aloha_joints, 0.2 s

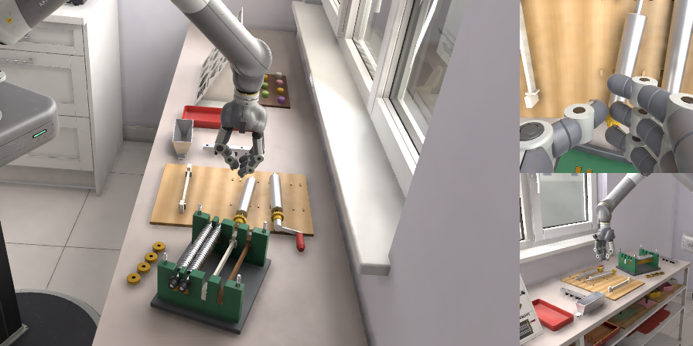R joints -41 44 7 91 -21 53 12, 472 434 147, -1 -1 -100, 91 42 -1, 1, tips 0 -11 175, 30 9 177, 0 13 178, -30 10 177. Torso joints 781. Base. Camera 961 -597 858, -32 78 -54, 89 44 10
[-0.722, 0.772, 0.122, 1.597, -0.359, 0.922, 0.217, 0.01, 0.000, -0.011, 0.175, 0.030, 0.009, 0.177, 0.000, 0.013, 0.178, -0.030, 0.010, 0.177, 0.781, 0.000, 0.000, 0.000]

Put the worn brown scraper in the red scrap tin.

[-0.656, 0.721, 0.117, 1.644, -0.346, 0.919, 0.180, 0.08, 0.000, -0.019, 0.176, 0.030, 0.017, 0.178, 0.000, 0.016, 0.178, -0.030, 0.017, 0.178, 0.781, 0.000, 0.000, 0.000]
